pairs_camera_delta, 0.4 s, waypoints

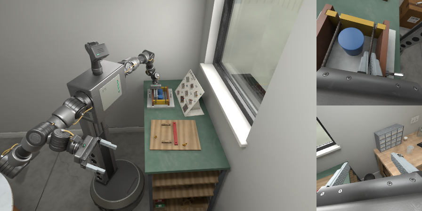R -206 218 807, 93 37 4, -21 62 -76, 110. L -26 -95 2007, 2 100 -8, -100 2 -3, 7. Base. Camera 1229, 0 -78 -62

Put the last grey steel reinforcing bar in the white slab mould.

R: position x=+0 y=+0 z=+0 | L: position x=+0 y=-2 z=-1 rotation rx=-0.3 ry=+0.4 rz=+0.3 grip=+10
